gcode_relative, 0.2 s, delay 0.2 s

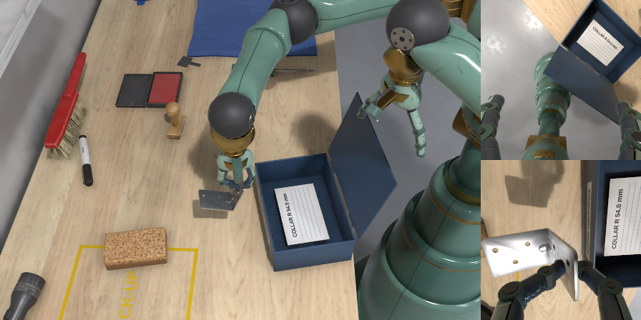R 488 -209 134, 0 0 -100, -83 55 0, 0, tips 0 0 93, 0 5 96. L 357 -32 312, 0 0 -100, 0 -100 0, 83, tips 0 50 96, 0 -49 97. Camera 818 217 847, -40 -50 -77, -75 66 -4

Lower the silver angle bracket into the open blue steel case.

T1 G91 G1 X-7.1 Y5.1 Z1.6 A0.7 B1.0 C0.5 S0.0
T1 M100 (thumb) 0.0 -0.9 1.1
T1 M100 (index) 0.0 0.2 -1.4
